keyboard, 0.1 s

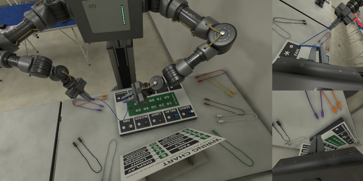R -317 677 425, 47 86 -19, 36 1 93, 2. L -104 647 392, -85 52 -7, -23 -26 94, 11. Base. Camera 831, -5 82 57, 100 6 0

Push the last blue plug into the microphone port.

R> d19 r3 w4 k2 q1 l4 x2 L> d28 f3 w6 k2 q1 l3 x11
